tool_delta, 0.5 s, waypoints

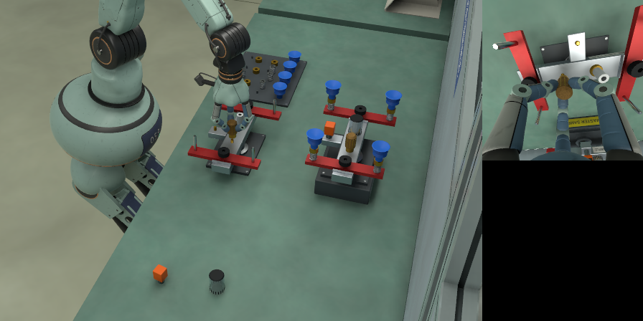R -33 1106 1383, 0 100 0, 83 0 55, 19, tips 0 -16 146, 18 8 146, -14 9 145. Base. Camera 1230, -1 66 75, 100 1 0

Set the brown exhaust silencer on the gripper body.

R500500504500500500486t500517491i476486485m522490487 B500500500
